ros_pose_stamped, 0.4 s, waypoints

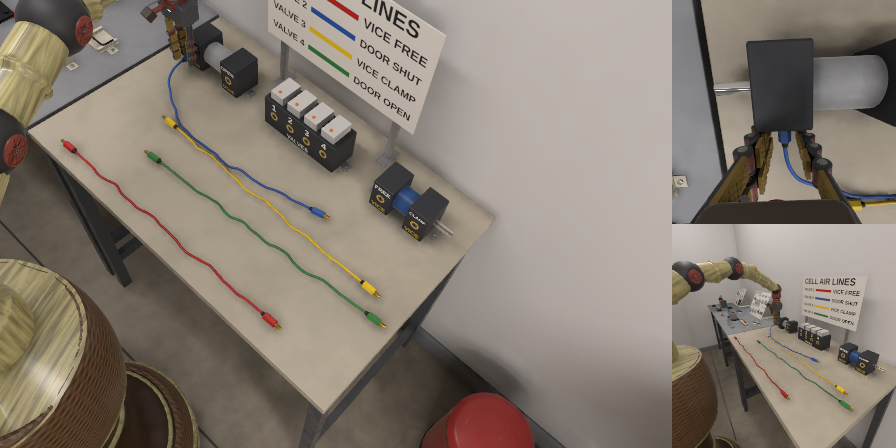R 858 16 58, 1 0 -100, -42 -91 0, 30. Base. Camera -144 -573 1115, 52 6 -85, 28 -95 10
pose: {position: {x: 0.8575, y: 0.0162, z: 0.0577}, orientation: {x: -0.976, y: 0.216, z: -0.004, w: 0.002}}
gripper: {position: 0.0304}
base: {forward: 0.0000, left: 0.0000, turn_left: 0.000}

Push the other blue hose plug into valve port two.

pose: {position: {x: 0.8362, y: 0.0169, z: 0.0852}, orientation: {x: -0.973, y: 0.229, z: -0.002, w: 0.000}}
base: {forward: 0.0001, left: -0.0001, turn_left: 0.000}
